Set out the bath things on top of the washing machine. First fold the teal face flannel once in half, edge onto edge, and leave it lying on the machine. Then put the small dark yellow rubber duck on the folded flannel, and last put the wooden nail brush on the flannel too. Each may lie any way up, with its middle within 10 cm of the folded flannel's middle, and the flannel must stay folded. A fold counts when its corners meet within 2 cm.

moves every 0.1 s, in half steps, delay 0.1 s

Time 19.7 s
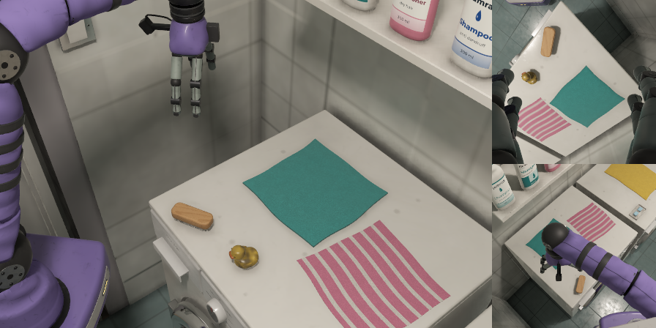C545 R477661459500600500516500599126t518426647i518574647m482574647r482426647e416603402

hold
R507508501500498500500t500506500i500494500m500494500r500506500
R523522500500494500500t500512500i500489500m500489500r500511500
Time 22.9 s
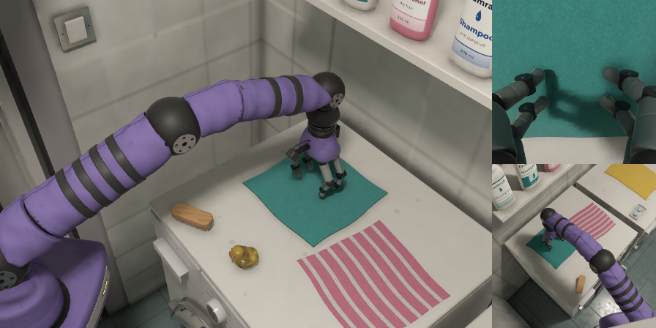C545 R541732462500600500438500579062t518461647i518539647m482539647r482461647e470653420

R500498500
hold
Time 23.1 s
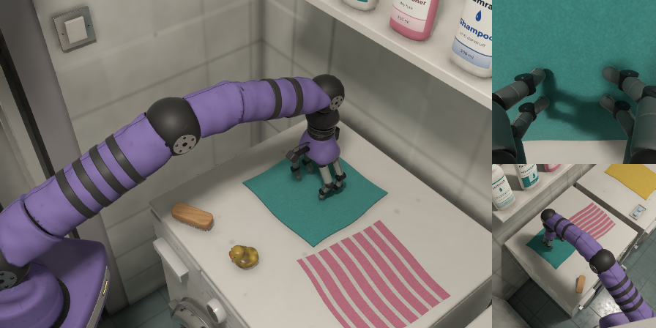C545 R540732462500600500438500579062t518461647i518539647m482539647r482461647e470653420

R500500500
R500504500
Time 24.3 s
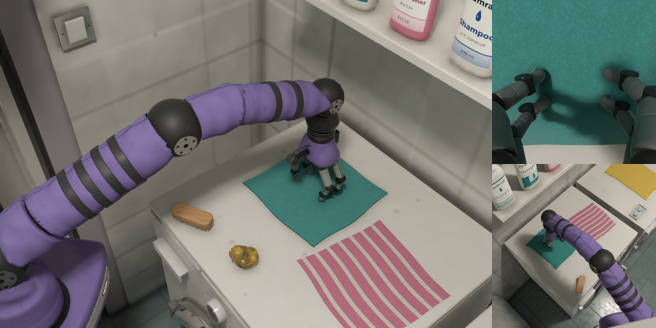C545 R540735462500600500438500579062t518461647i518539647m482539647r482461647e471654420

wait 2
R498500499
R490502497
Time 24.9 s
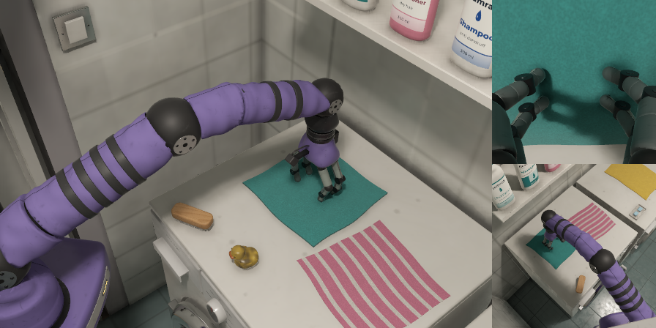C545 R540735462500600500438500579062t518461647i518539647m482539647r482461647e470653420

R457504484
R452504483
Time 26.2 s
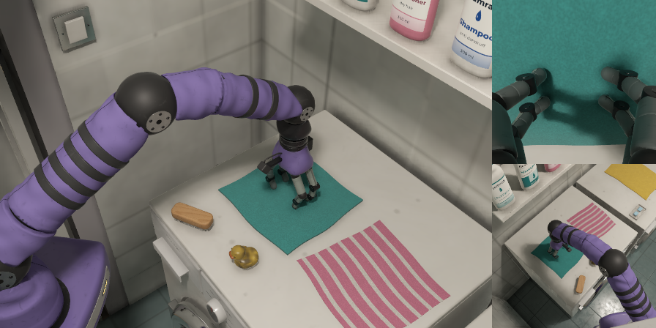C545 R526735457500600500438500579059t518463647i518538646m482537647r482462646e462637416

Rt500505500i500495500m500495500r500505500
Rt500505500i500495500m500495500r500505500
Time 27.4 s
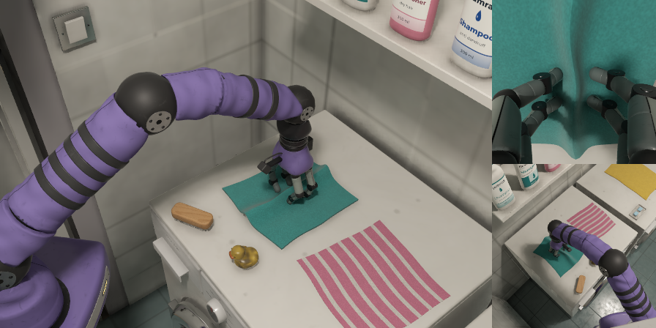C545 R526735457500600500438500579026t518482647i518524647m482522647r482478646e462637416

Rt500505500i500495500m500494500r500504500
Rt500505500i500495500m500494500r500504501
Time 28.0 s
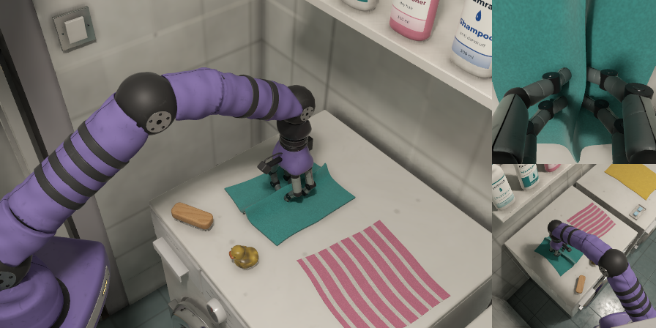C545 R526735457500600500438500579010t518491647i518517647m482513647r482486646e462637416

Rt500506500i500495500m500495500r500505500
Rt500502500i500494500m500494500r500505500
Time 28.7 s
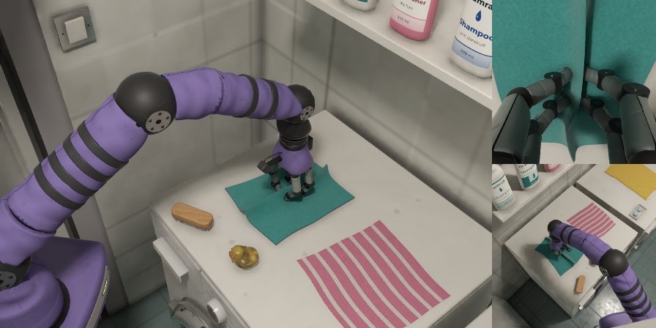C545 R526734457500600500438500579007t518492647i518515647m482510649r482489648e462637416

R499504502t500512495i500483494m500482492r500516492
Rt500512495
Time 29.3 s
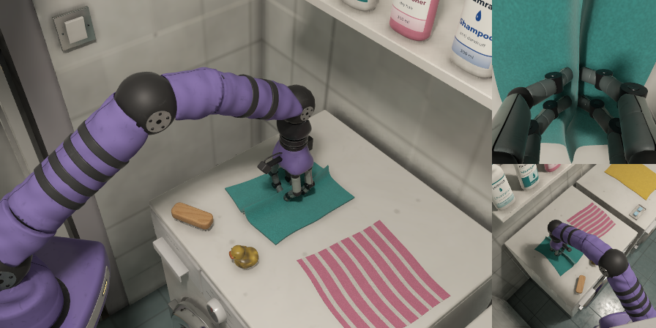C545 R526735457500600500438500579004t518493647i518512646m482509647r482490647e462637416

R495464506
R495452506
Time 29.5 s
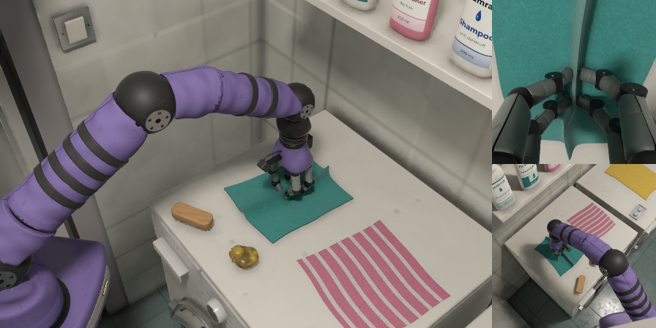C545 R525733457500600500438500579004t518493647i518513646m482509647r482490647e462636415

R493442509
R490434513
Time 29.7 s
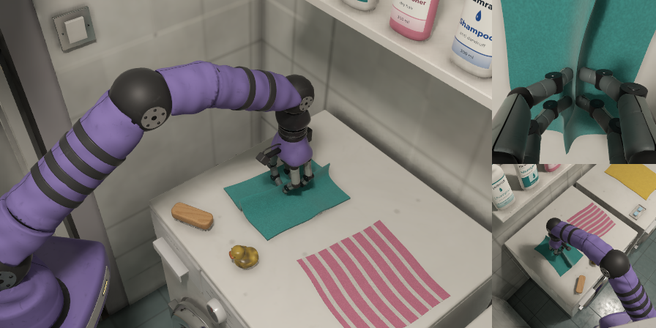C545 R525729458500600500438500579004t518493647i518513646m482509647r482490647e460634415

R488430516
R486430517
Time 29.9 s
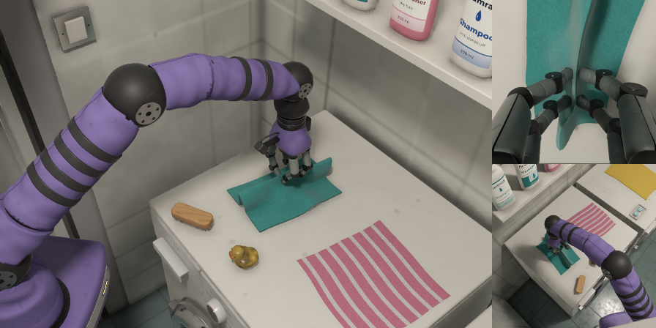C545 R524720459500600500438500579004t518493647i518513646m482509647r482490647e458632415

R485434519
R485438519
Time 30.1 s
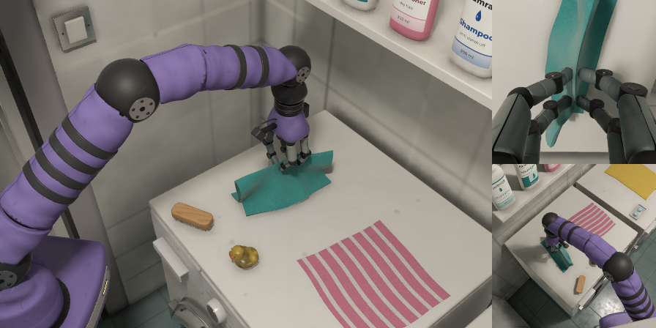C545 R523715461500600500438500579004t518493647i518513646m482509647r482490647e456630415

R488446516
R489454514
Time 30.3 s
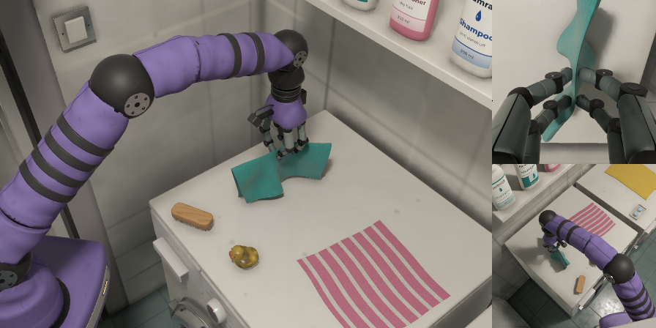C545 R521706463500600500438500579004t518493647i518513646m482509647r482490647e454628415

R490466510
R494476508
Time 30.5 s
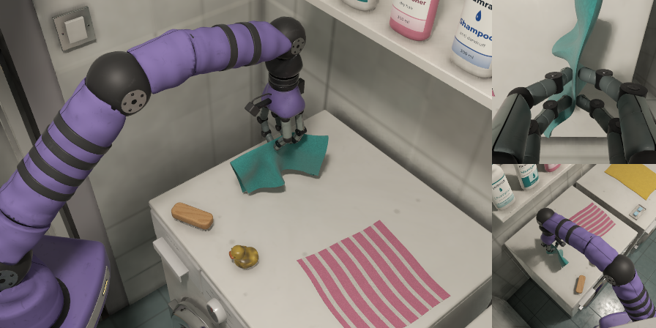C545 R519701465500600500438500579004t518493647i518513647m482509647r482490647e453627416

R498488503
hold
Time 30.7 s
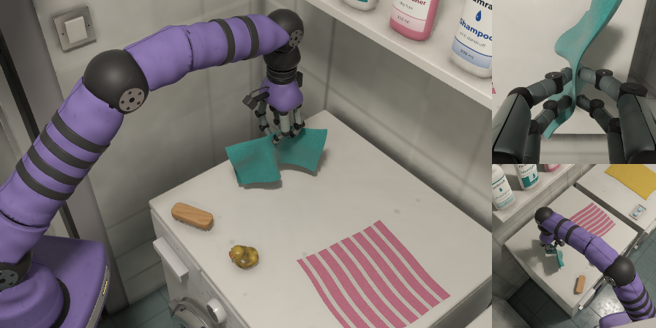C545 R519698466500600500438500579004t518493647i518513646m482509647r482490647e452627416

hold
hold
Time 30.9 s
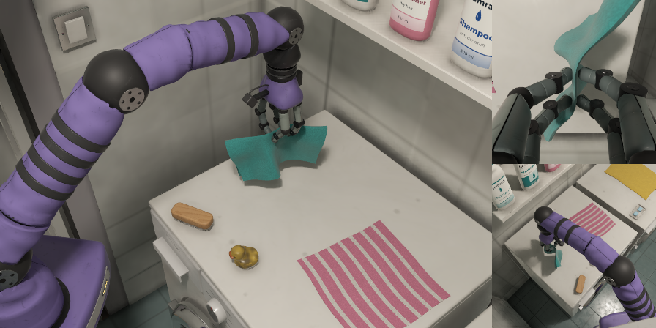C545 R519697466500600500438500579004t518493647i518513647m482509647r482490647e452627416

hold
hold
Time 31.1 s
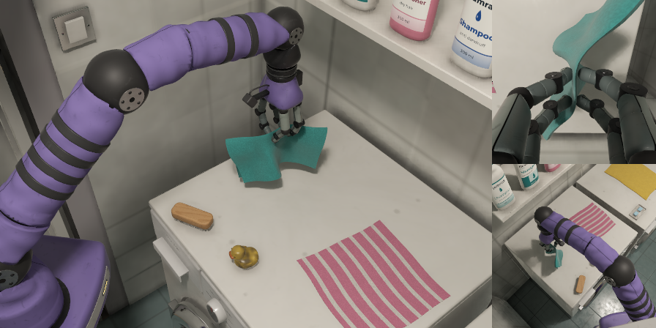C545 R519698466500600500438500579004t518493647i518513647m482509647r482490647e452627416

hold
hold
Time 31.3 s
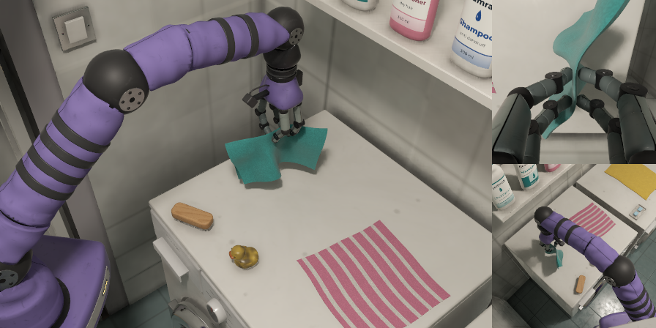C545 R519698466500600500438500579004t518493647i518513647m482509647r482490647e452627416

hold
hold
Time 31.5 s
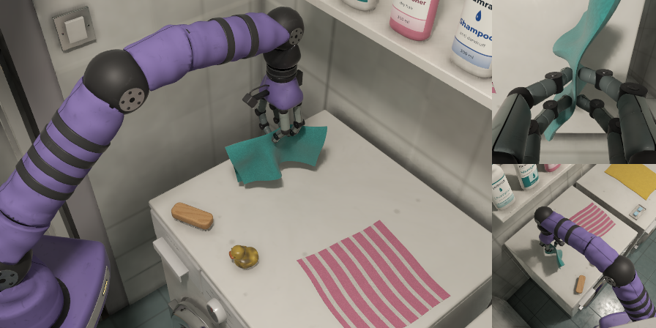C545 R519698466500600500438500579004t518493647i518513647m482509647r482490647e452627416

hold
hold
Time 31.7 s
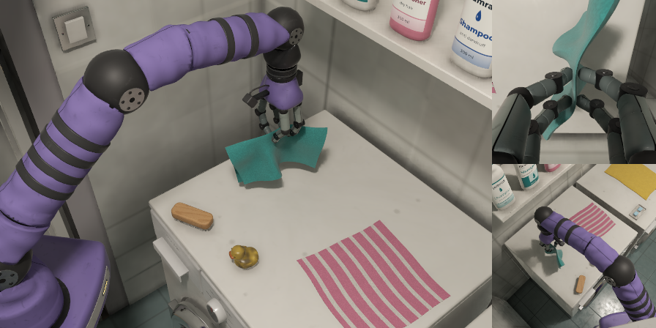C545 R519698466500600500438500579004t518493647i518513647m482509647r482490647e452627416

hold
hold
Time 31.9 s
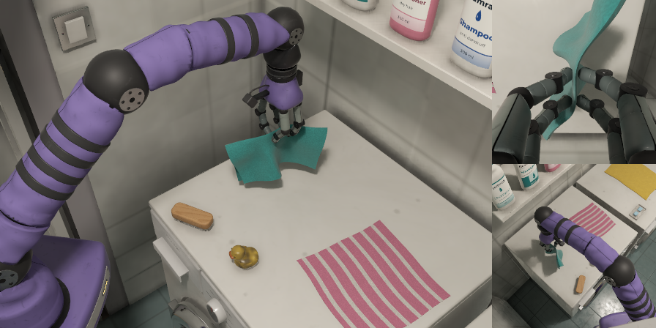C545 R519698466500600500438500579004t518493647i518513647m482509647r482490647e452627416

hold
hold
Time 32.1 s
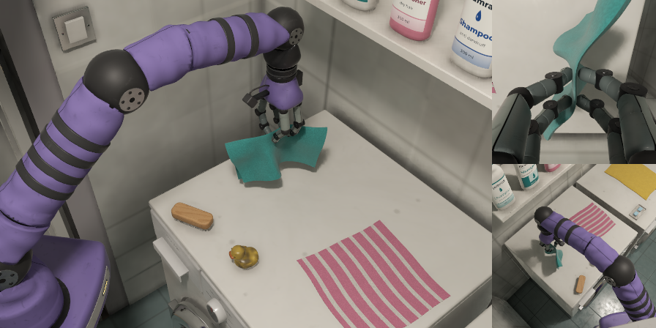C545 R519698466500600500438500579004t518493647i518513647m482509647r482490647e452627416

hold
hold
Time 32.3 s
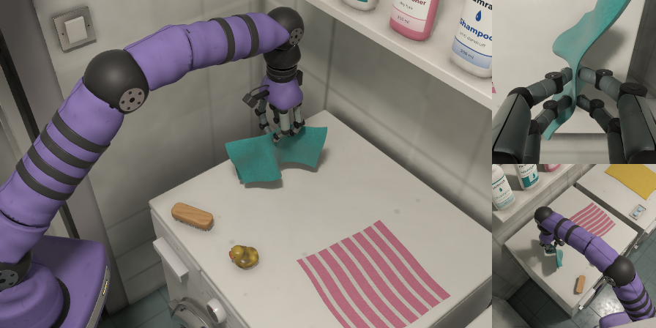C545 R519698466500600500438500579004t518493647i518513647m482509647r482490647e452627416

hold
hold
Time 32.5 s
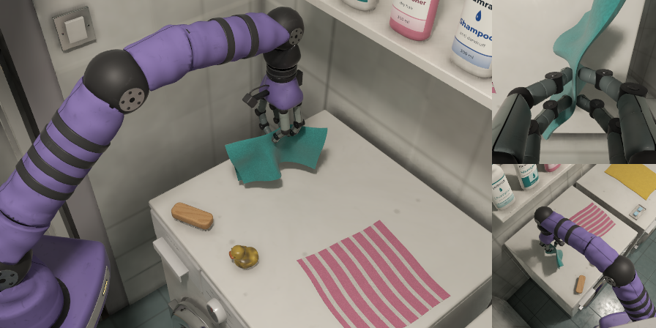C545 R519698466500600500438500579004t518493647i518513647m482509647r482490647e452627416

R506512492
R512526484
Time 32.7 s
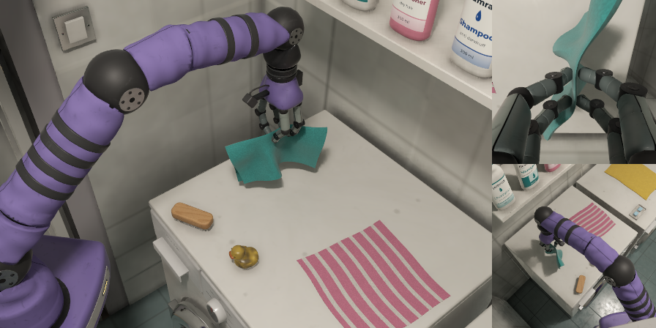C545 R519698466500600500438500579004t518493647i518513647m482509647r482490647e452627416

R520538475
R522544469
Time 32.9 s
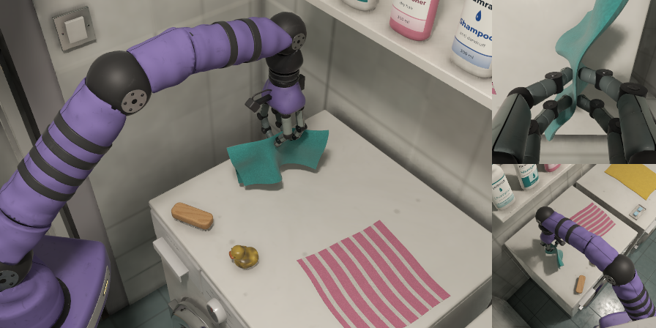C545 R520701464500600500438500579004t518493647i518513647m482509647r482490647e454628415

R521548463
R523550467
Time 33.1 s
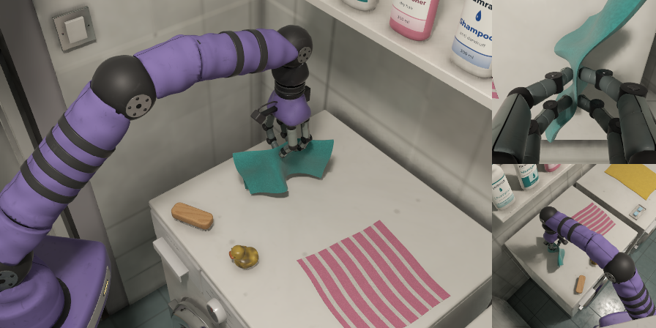C545 R523706460500600500439500579004t518493647i518513647m482509647r482490647e456629414

R525550471502498501500
R526548470506500505500
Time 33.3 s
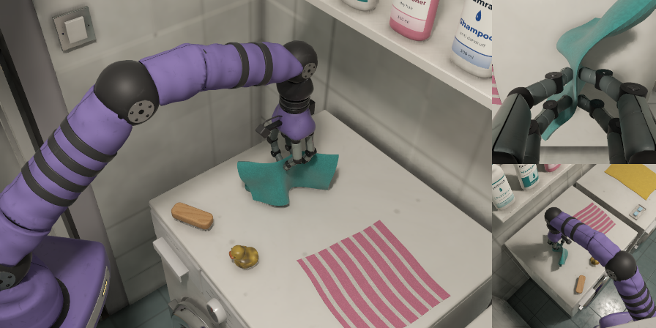C545 R526711456500600500439500579004t518493647i518513647m482509647r482490647e457630412

R529544464514500511500
R534544458522500517500i500486494
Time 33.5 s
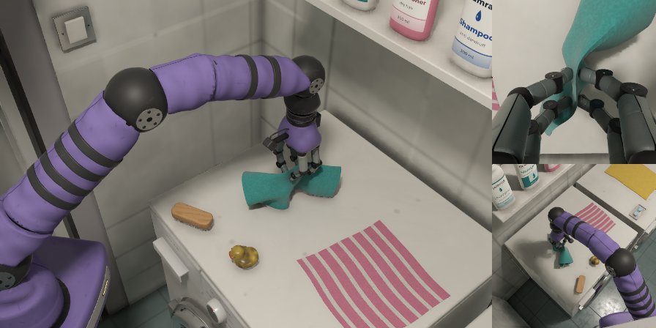C545 R528717454498600502438497579004t518493647i518513647m482509647r482490647e461633411

R539544451528500522500
R537540450531500525500
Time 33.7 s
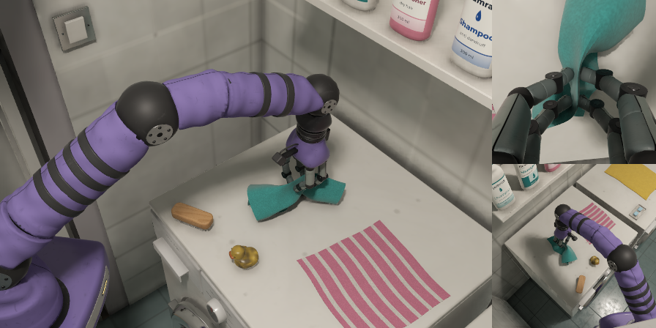C545 R532722450491599510439487578004t518493647i518513647m482509648r482490647e466637406

R540534450531502525500
R540528450528502522500
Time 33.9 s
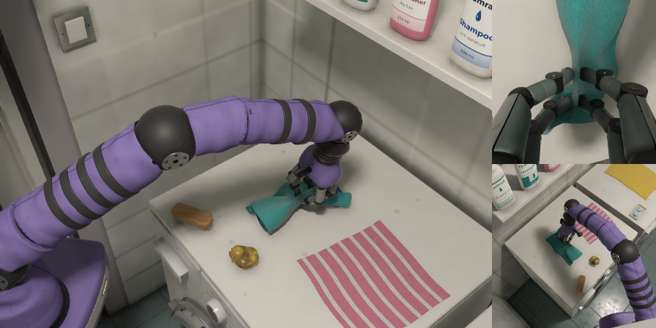C545 R535726444482596522440472575004t518493647i518513647m482509648r482490647e473644399

R532518459522500515500m500483492
R524510470514500508500
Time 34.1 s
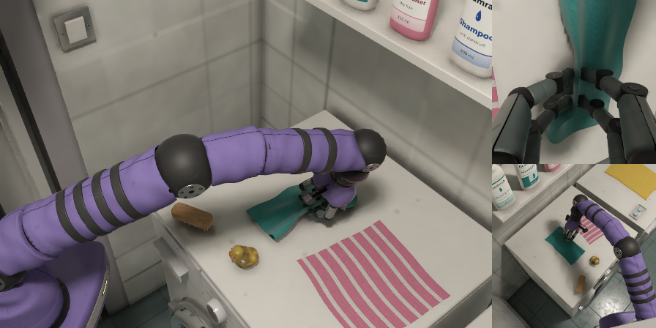C545 R540729439474591532444459572004t518494647i518513647m482509648r482490647e479654393

R510504485506500505500
hold
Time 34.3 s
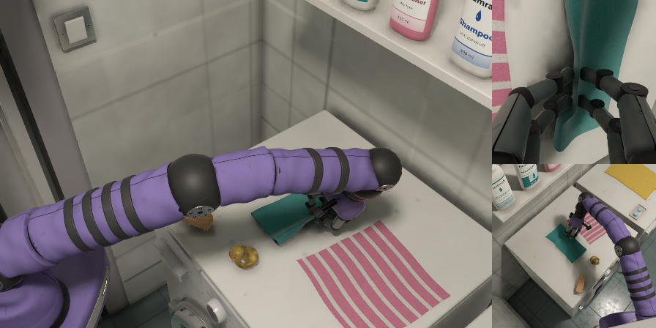C545 R542730436471588537445453569004t518494647i518514647m482509648r482490647e481660390

R500500500
R499500502
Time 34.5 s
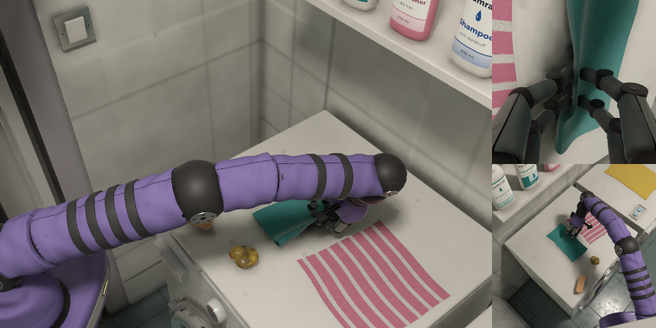C545 R543731435470588538446452569004t518494647i518514647m482509648r482490647e482661390

R499500502
hold
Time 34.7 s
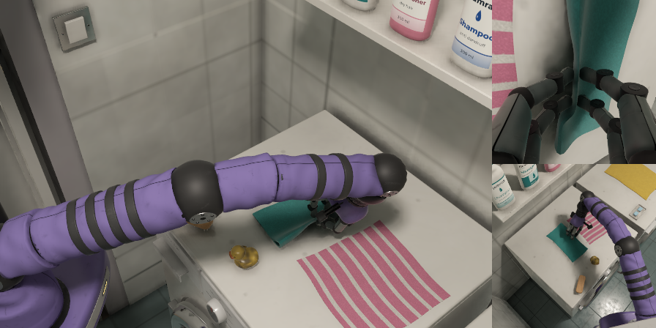C545 R543731435470588538446452569004t518494647i518514647m482509648r482490647e482661390

hold
hold
